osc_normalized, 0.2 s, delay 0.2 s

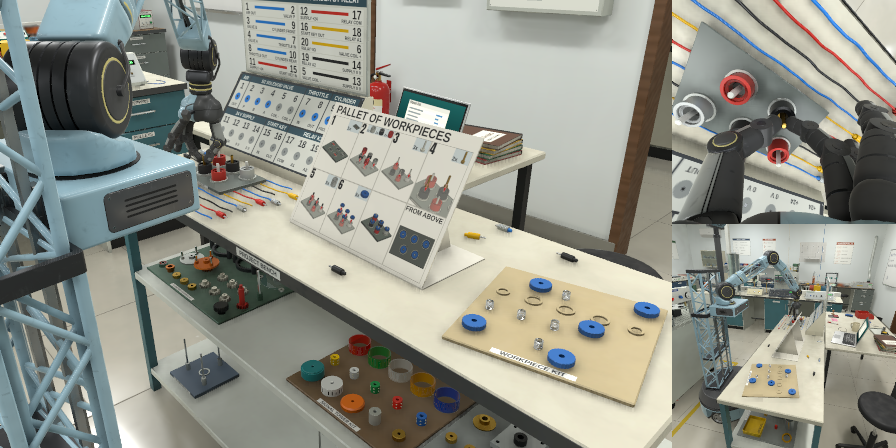R 627 515 70, -3 7 -100, -42 90 7, 3, tips 0 -15 176, 30 101 174, 0 12 178, -30 100 173. Base. Camera -310 -841 566, 68 62 -41, 67 -74 -1

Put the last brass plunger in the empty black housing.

[0.000, 0.000, 0.000, 0.000, 0.000, 0.000, 0.93, 0.000, -0.013, 0.000, 0.000, 0.000, 0.000, 0.000, 0.013, 0.000, 0.000, 0.000, 0.000, 0.000, 0.000, 0.000]
